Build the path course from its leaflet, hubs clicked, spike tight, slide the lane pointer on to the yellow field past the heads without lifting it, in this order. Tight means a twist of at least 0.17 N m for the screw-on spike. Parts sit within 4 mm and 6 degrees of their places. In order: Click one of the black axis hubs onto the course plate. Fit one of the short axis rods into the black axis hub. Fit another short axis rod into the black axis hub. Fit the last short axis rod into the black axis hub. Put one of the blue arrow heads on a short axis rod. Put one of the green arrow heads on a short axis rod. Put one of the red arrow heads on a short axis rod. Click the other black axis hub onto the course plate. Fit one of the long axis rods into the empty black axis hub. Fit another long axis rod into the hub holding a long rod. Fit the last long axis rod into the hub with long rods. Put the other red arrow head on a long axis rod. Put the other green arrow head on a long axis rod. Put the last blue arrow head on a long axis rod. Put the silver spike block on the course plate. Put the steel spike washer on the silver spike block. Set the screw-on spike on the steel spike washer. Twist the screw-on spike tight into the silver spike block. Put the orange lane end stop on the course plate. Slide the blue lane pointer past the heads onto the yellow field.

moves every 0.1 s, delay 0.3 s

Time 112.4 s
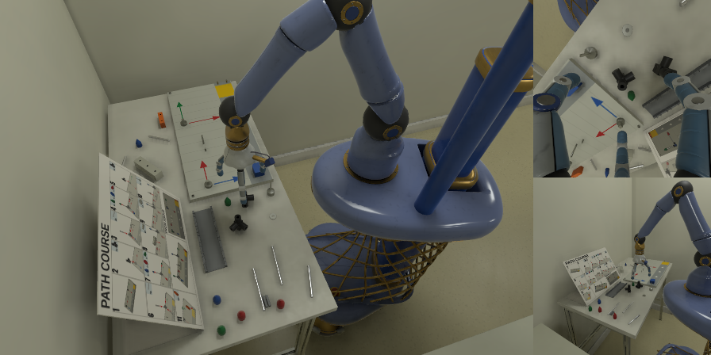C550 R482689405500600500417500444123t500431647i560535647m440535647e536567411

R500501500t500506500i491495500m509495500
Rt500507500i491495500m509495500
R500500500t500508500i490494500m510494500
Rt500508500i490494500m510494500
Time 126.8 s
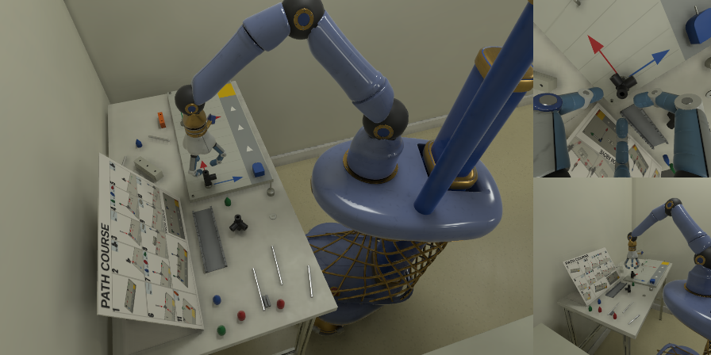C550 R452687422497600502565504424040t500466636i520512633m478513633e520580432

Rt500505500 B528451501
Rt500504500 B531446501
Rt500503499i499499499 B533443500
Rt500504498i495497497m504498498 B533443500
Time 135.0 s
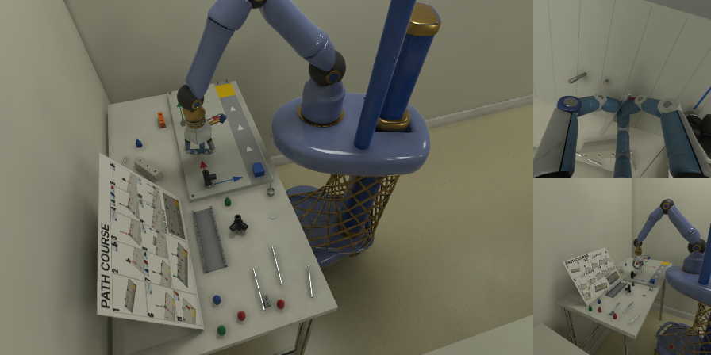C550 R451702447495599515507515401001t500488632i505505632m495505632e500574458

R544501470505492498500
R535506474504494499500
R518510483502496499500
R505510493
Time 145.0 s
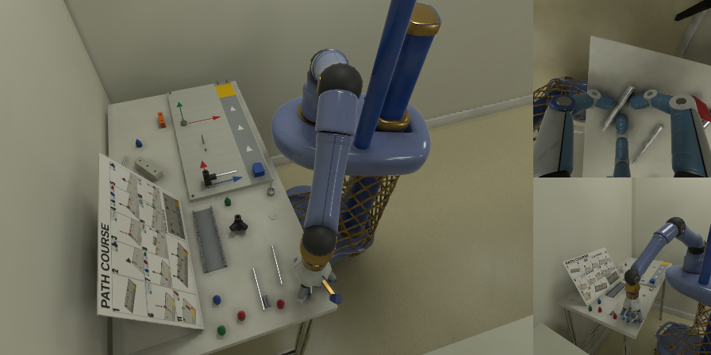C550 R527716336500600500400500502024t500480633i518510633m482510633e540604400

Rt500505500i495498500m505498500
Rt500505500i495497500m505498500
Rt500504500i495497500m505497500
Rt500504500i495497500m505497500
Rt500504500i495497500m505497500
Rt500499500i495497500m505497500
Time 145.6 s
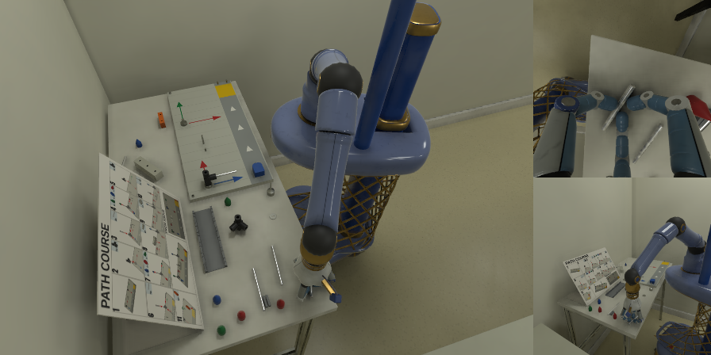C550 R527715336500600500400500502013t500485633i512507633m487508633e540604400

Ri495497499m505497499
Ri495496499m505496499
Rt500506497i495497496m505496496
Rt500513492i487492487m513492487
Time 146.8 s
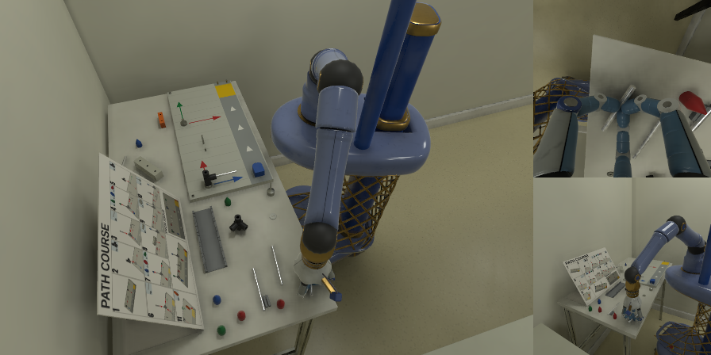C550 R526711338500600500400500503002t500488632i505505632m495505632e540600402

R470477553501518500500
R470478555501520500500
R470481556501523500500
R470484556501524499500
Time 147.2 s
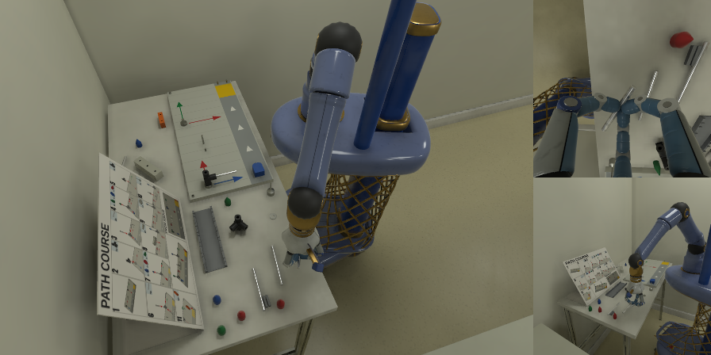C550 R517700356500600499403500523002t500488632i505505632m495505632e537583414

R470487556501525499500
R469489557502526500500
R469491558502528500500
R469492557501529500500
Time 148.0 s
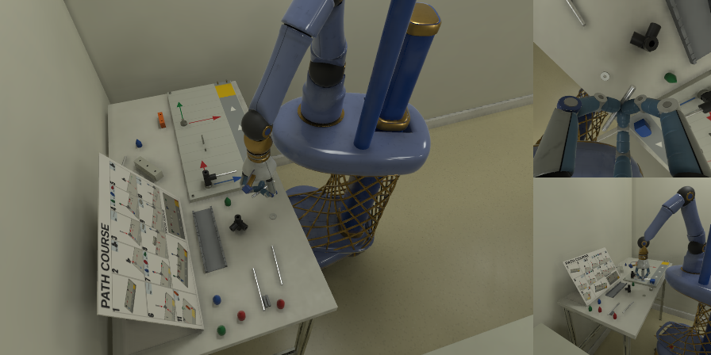C550 R493690403501600499444501583001t500488632i505505632m495505632e532566440

R469499557501531501500
R469499558501531500500
R469500558501531500500
R469501558501531500500
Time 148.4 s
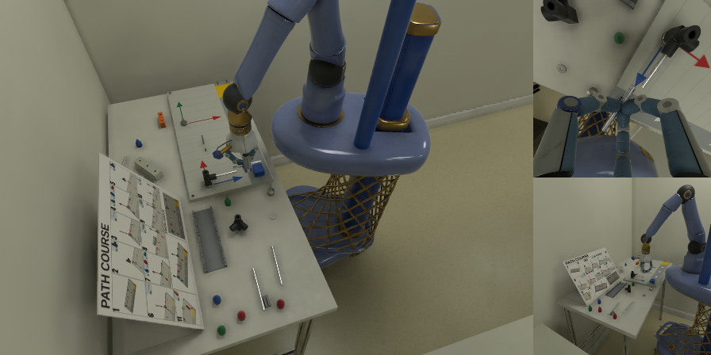C550 R480689427500600499485501599001t500488632i505505632m495505632e528563447

R469502557502530500500
R469502557502529501500
R469502557501529501500
R470502557501528501500
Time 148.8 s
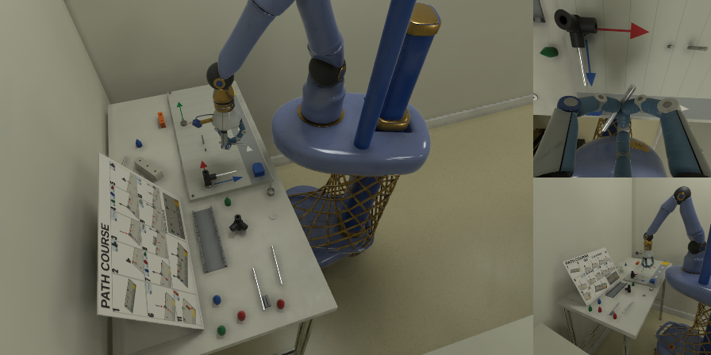C550 R468689451501600499529500596001t500488632i505505632m495505632e520564452

R469503557501527500500
R469504557501526500500e465518506
R469504557501524501500e464521509
R469504557501523501500
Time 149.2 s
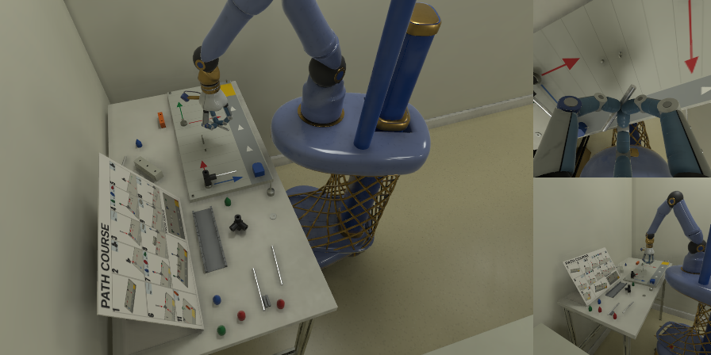C550 R456690476501600500565500576001t500488632i505505632m495505632e508569455

R470505557501521501500
R470505557501520501500
R471505554501517501500
R473506550500514501500
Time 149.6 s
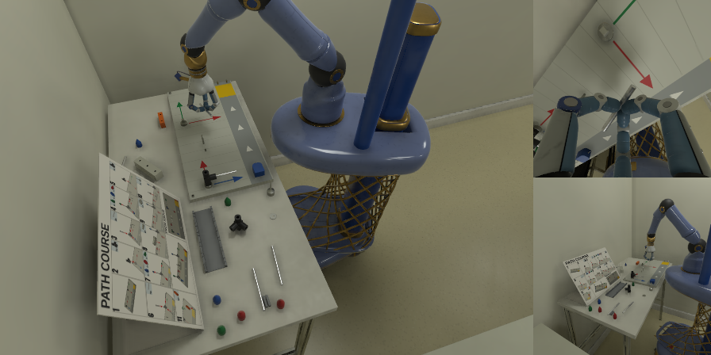C550 R443692500501600500587499550001t500488632i505505632m495505632e493579461

R478505539500510501500
R485503527501507501500
R492501513
hold
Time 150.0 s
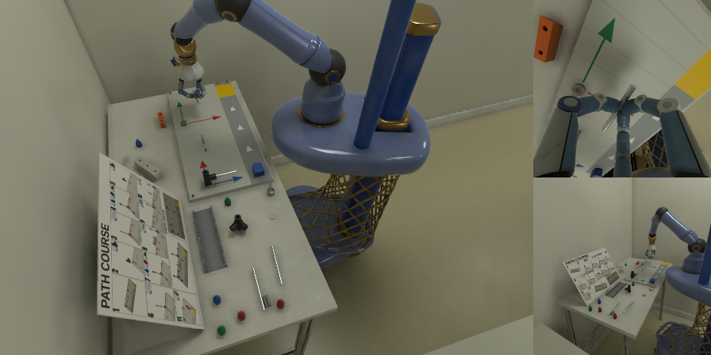C550 R433694521501600500595499530001t500488632i505505632m495505632e481590472

R500500500500500501500
hold
hold
B500504500
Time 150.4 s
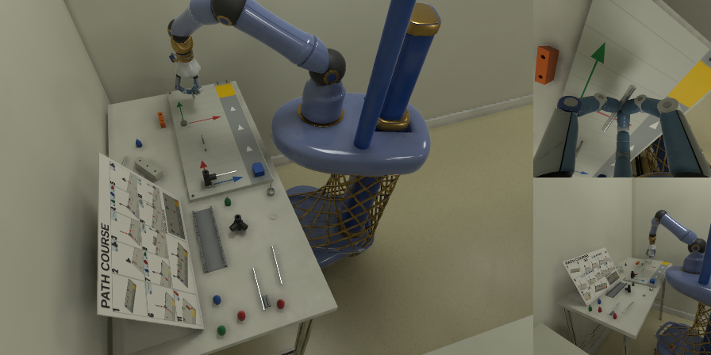C550 R431695524500600500596499528001t500488632i505505632m495505632e479591473

B499510500
B497517500
B496524500
B496531500
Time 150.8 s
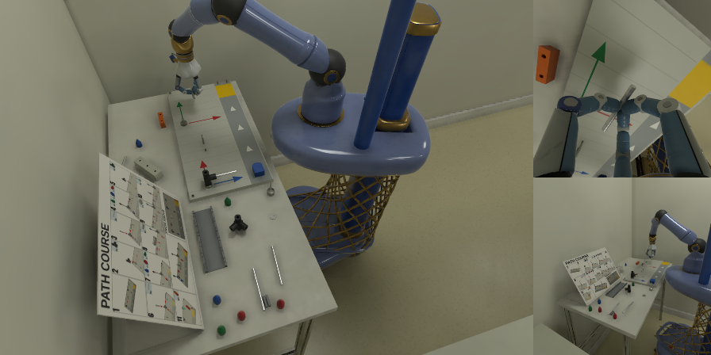C550 R431695523500600500596500528001t500488632i505505632m495505632e480591472

B495537500
B494542500
B493546501
B493549501
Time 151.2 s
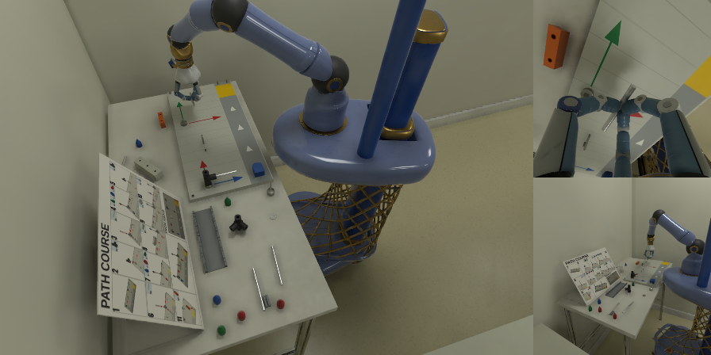C550 R432695510500600500596500528001t500488632i505505632m495505632e481591459

B493552500
B493553500
B492553500
B492551500
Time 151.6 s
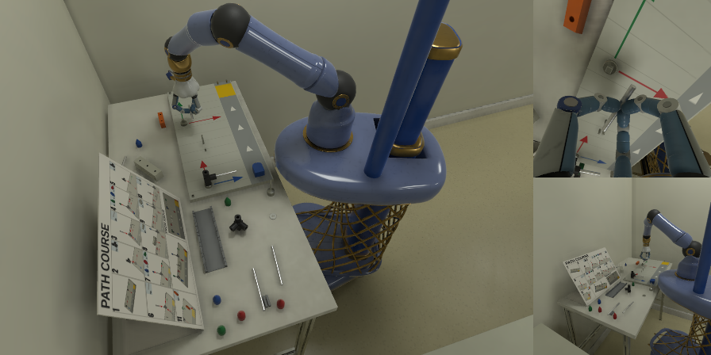C550 R433695489500600500596500528001t500488632i505505632m495505632e482591439

B493549500
B494546501
B494542501
B495537500
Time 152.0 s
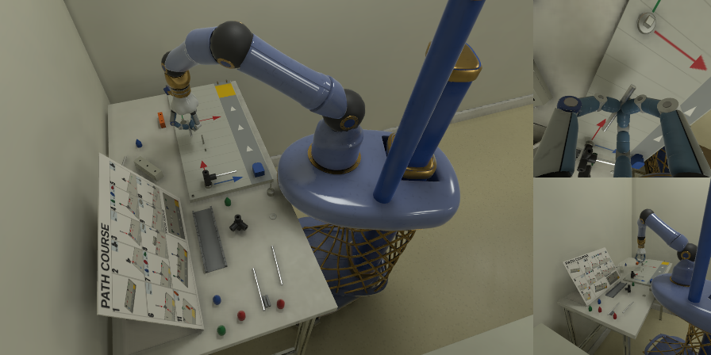C550 R435695468500600500596500528001t500488632i505505632m495505632e483591417

B496531500
B497524500
R500500501 B497517500
B498510500
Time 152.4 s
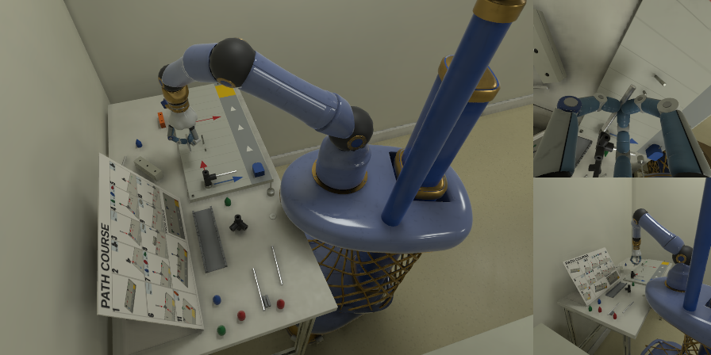C550 R435695452500600501596500528001t500488632i505505632m495505632e484591401

hold
hold
hold
hold
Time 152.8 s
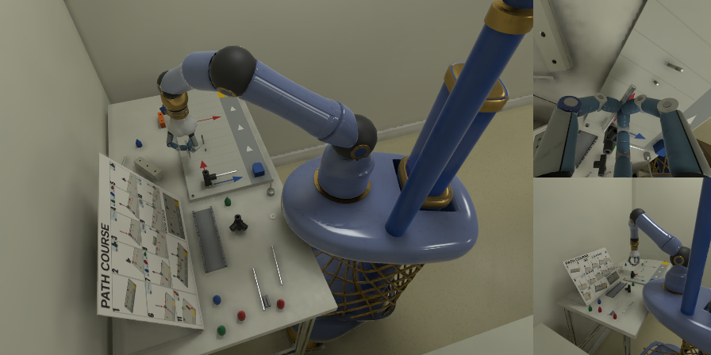C550 R436695447500600501596500528001t500488632i505505632m495505632e485591396

R509502499500502500500
R520505498500504500500
R530512495500502500500
R533519492500498500500
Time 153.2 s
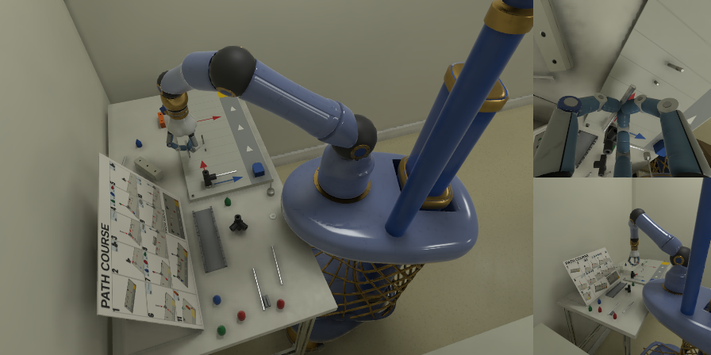C550 R437695447500600500596500527001t500488632i505505632m495505632e485591396

R522518493
R509512496
R501507498
R500503499
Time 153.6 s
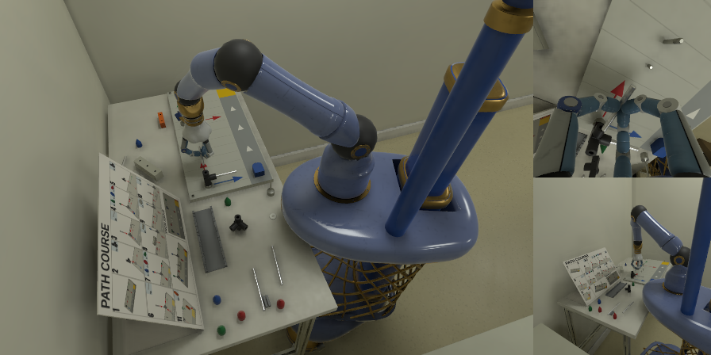C550 R449702444500600500596500527001t500488632i505505632m495505632e488587395

hold
hold
R500500500
hold
hold
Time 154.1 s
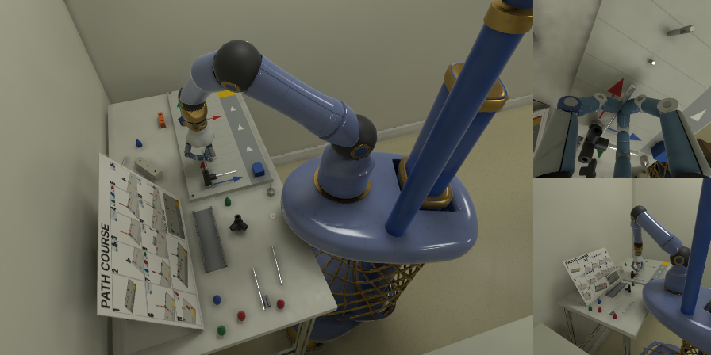C550 R449704444500600500596500527001t500488632i505505632m495505632e487588395

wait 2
R499500499500499500500
R498500498
R496500498
R496500497
R497500496
R499500495
R501500495
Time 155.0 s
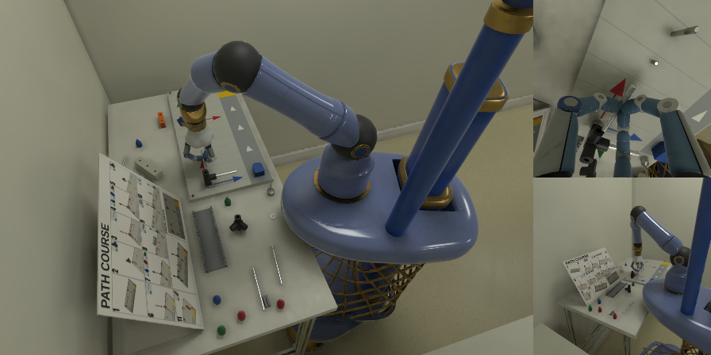C550 R448704443500600500596500528001t500488632i505505632m495505632e487588395

R502500495
R502500495
R502500495
R502499495
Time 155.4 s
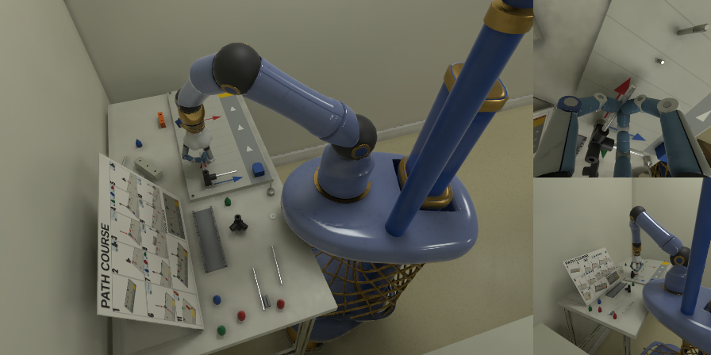C550 R447704441500600500596500528001t500488632i505505632m495505632e487588393

R502499495
R501500495
R501500495
R502499495
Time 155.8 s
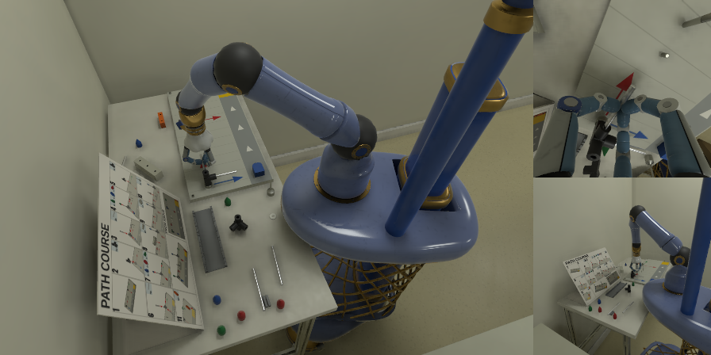C550 R448704439500600500596500528001t500488632i505505632m495505632e488587392

R502499495
R501500496
hold
R501500499
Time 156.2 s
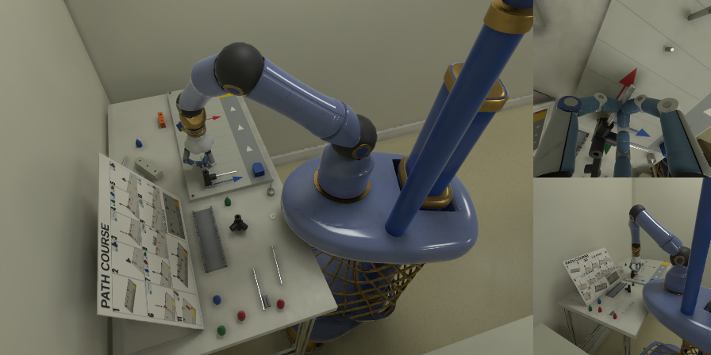C550 R449704437500600501596500528001t500488632i505505632m495505632e489587391

hold
hold
Rt500516488i481488479m518487480
Rt500507494i492494490m507494490
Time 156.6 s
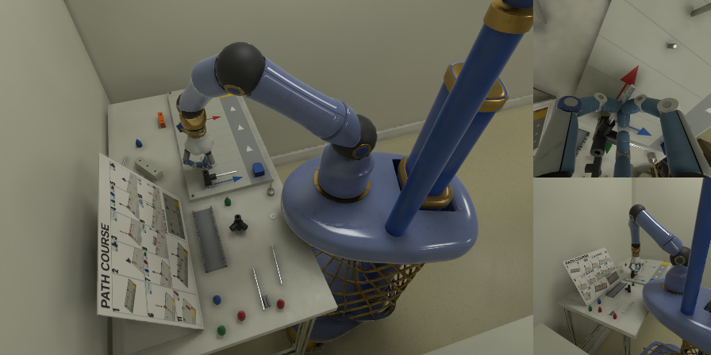C550 R449704436500600501596500528001t500488632i505505632m495505632e489586391

Rt500496500i506502499m493502499
Rt500492502i512505501m488505501
Rt500491502m488504502
hold
Rt500498500
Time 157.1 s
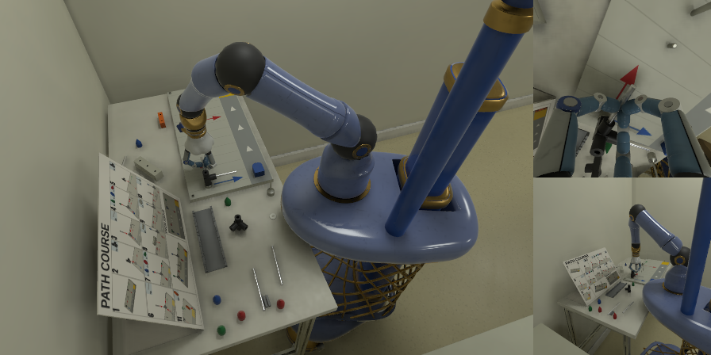C550 R449704436500600500596500528006t500486631i508506631m493506631e489586391

Rt500501500
hold
hold
R500497500
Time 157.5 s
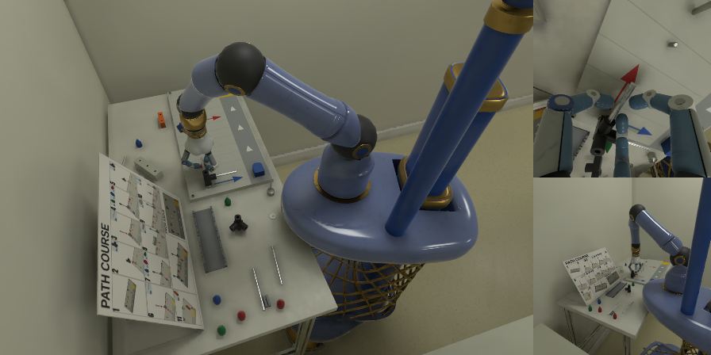C550 R449704436500600500596500528024t500480633i517510633m482510633e489586391

R500493500
R500488500
R500484500
R500482500
R500483500
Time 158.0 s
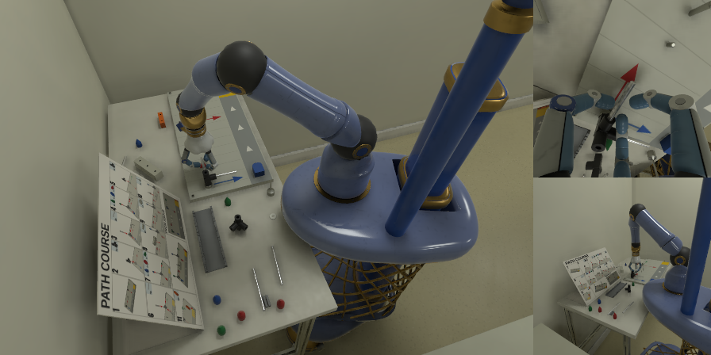C550 R449701436500600500596500528024t500480633i517510633m482510633e490585390

R499487500
hold
hold
hold
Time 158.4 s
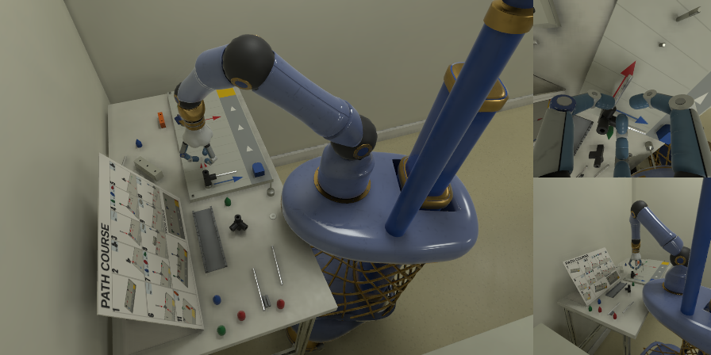C550 R449695436500600500596500528024t500480633i517510633m482510633e493582389

R501496500t500495500i504503500m496503500
R498492499500498500500t500489500i509506500m491505500
R484490498501488500500t500486503i513508505m487508505
R468492496503475500500t500486508i516509511m485509511
R458497495505463500500t500483512i516509512m485509512
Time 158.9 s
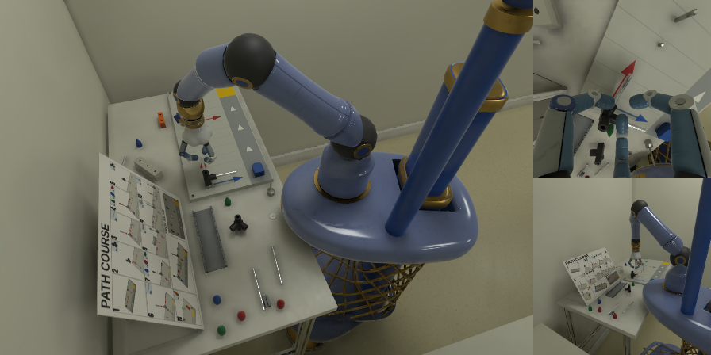C550 R449693436500600500596500528029t500478633i519511633m481511633e494581389

R454503494505456499500t500482510i516509508m484509508
R453505495506453498500t500484505i515509504m485509504
R453506494506452498500t500484501i515509501m484509501
R451506494507452497500t500481500i516509500m484509500
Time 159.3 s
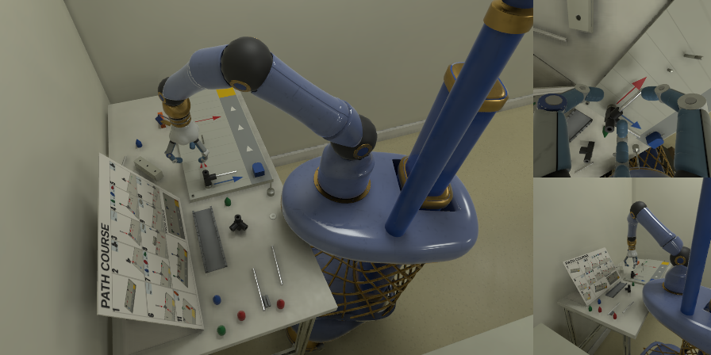C550 R435691434500600505577497564071t500457643i538522645m462522644e489586390

R448508494508454496500t500480500i516509500m484509500
R449513494507461496500t500483500i513507500m487508500
R456518494506471497500
R473518496503484499500t500495500
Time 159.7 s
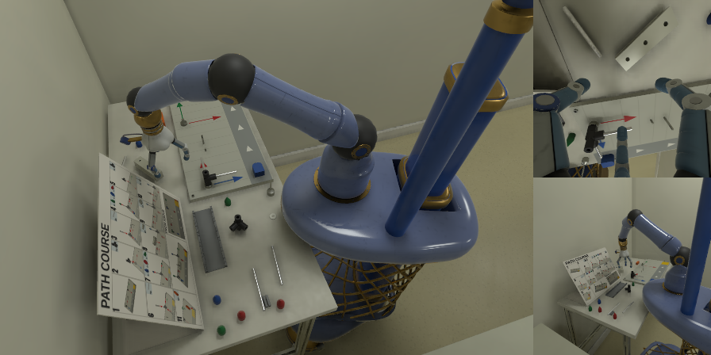C550 R415693432499599514519486597115t500435647i557533647m443533647e481598392

R490514499501493501500t500499500
R499508500
R500503500500500501500t500501500
hold
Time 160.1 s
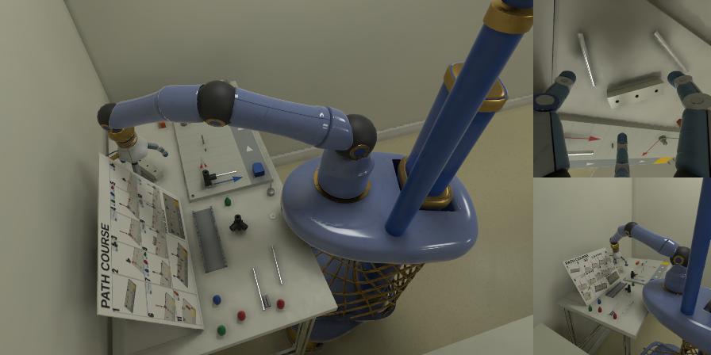C550 R400700431498598520483480596141t500421647i567539647m432539647e475611395

hold
hold
hold
hold
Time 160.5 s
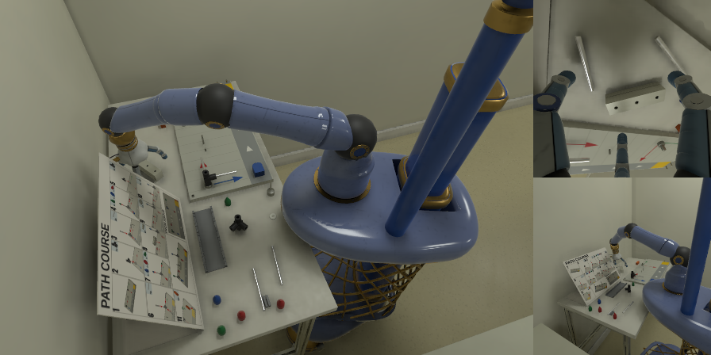C550 R400701431496598520483479596140t500422647i567539647m432539647e474611395

R500501500
R500503500
R500504500
R500505500
R500505500
R500505500
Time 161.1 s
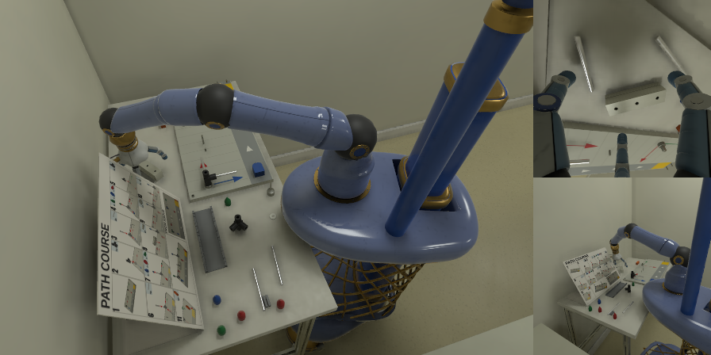C550 R400702431496598520483479596140t500422647i567539647m432539647e474612395

R500505500
R500505500
R500505500
R500505500
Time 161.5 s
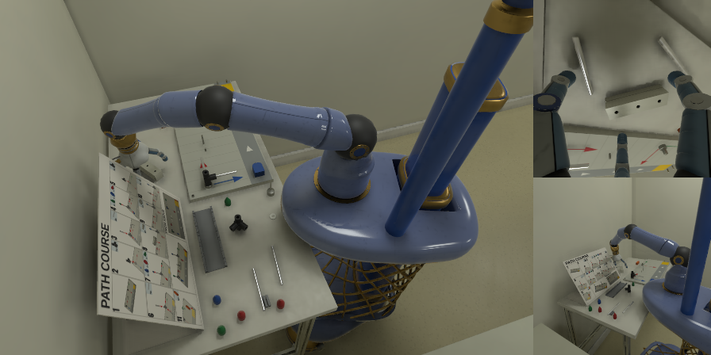C550 R400705431496598520483479596140t500422647i567539647m432539647e474613395

R499505501
R499505501
R500505500
R500505500
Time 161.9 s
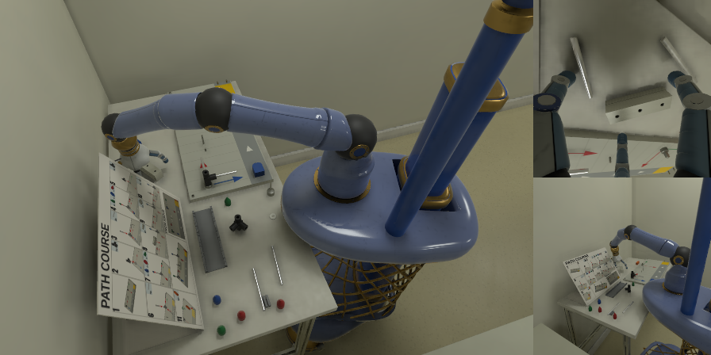C550 R399707431496598520483479596140t500422647i567539647m432539647e473614395

R500504500
R500500500
hold
hold
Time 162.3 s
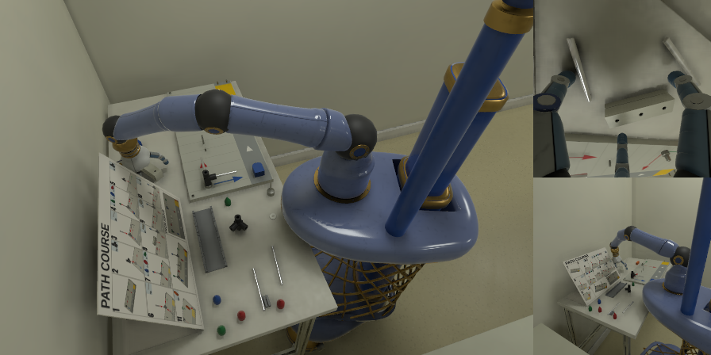C550 R399708431496598520483480596141t500421647i567539647m432539647e473616396

hold
hold
hold
R500499500
hold
